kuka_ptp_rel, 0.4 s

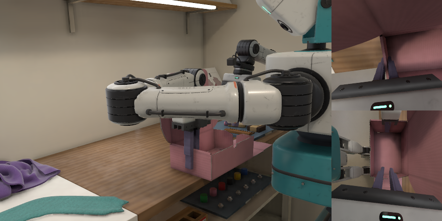R joints 91 45 -71 126 101 -89 2, 357 -93 123, 7 28 -96, 98 -18 2, 19. L joints 90 35 -86 118 91 -96 82, 372 121 35, 1 5 -100, -2 -100 -5, 11. Torso joints 310. Base. Camera -168 806 380, 67 -72 -20, -74 -67 -4

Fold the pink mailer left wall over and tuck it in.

R: PTP_REL {A1 -6.27, A2 5.76, A3 3.09, A4 9.20, A5 -6.48, A6 14.41, A7 8.48}
R: GRIP(9.3)
L: GRIP(9.3)
